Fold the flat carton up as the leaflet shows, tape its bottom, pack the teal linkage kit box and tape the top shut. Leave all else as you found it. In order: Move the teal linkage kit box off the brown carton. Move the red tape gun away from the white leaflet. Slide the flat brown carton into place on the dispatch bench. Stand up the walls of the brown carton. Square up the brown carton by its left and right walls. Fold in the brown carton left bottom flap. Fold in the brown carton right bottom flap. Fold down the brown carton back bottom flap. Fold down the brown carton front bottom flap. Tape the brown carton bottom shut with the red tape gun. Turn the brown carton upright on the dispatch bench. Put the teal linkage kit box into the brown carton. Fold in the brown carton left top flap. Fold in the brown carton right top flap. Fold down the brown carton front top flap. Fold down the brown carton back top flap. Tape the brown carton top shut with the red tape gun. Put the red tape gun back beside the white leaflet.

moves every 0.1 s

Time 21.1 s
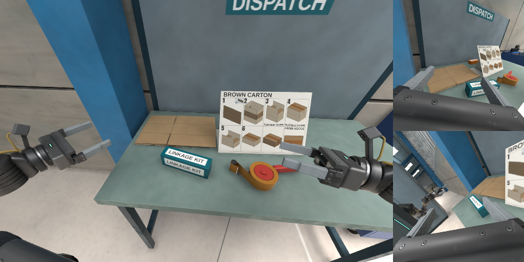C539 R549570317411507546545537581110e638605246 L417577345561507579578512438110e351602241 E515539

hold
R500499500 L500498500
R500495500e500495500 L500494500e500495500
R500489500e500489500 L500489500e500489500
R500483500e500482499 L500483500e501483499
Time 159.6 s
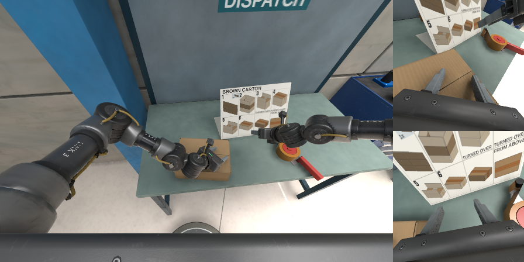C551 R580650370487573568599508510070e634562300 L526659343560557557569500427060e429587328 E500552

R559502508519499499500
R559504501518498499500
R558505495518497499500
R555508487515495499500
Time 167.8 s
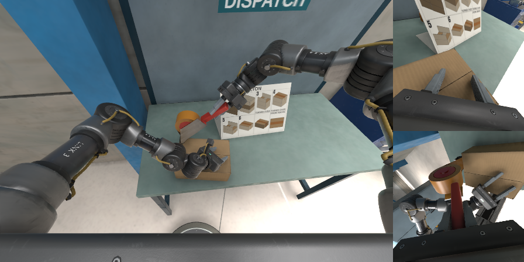C551 R509606355434565462571570496022e596544328 L526659343560557557569500427060e429587328 E500552

R442494494499500492500
R443496492499500491500
R447501489499499487500
R451506486499499484500
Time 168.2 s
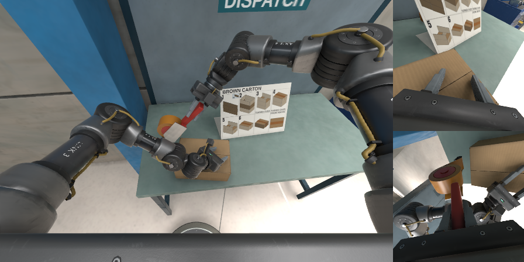C551 R490605351444573461580560495022e575539332 L526659343560557557569500427060e429587328 E500552

R456509483499500482500
R460511483499500482500
R466513485499500483500
R473515489499500484500
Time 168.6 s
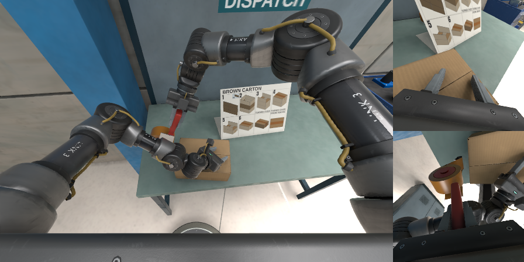C551 R474610345465585460593536495022e548534332 L526659343560557557569500427060e429587328 E500552

R483518495499501486500
R492518500500500490500
R499512502500500495500
hold
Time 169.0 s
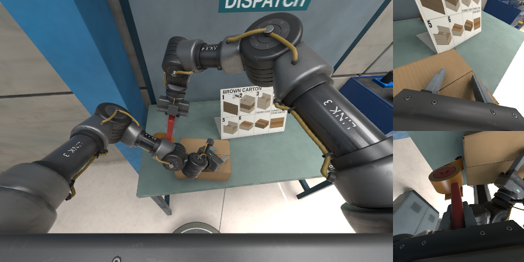C551 R469616343479589459598521495022e532535328 L526659343560557557569500427060e429587328 E500552

R502500502
hold
hold
R505500502
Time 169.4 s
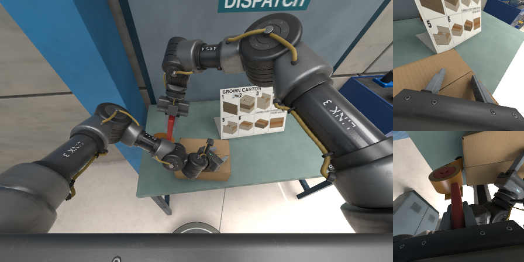C551 R469616343479589459598521495022e532535328 L526659343560557557569500427060e429587328 E500552

R510500501
R514499501
R514499501
R514499501499500500500
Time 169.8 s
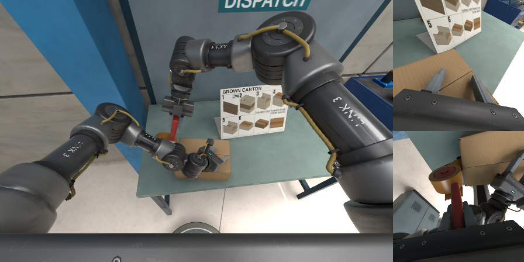C551 R473616343476588460597524495022e538535330 L526659343560557557569500427060e429587328 E500552

R513499500
R511493500
R509486501
R507482500
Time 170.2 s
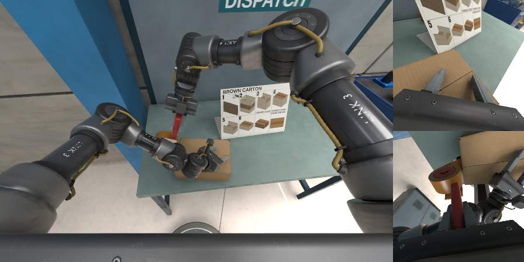C551 R475613343474588459596526495022e543534331 L526659343560557557569500427060e429587328 E500552

R507481500
R506481500
R507481501
R509484500499500495500
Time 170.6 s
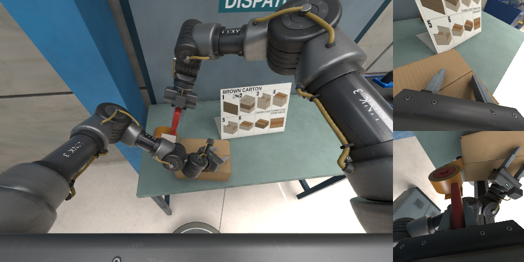C551 R475606343474588459596526495022e543529330 L526659343560557557569500427060e429587328 E500552

R513487500
R517493500500500497500
R520499500
R521503500
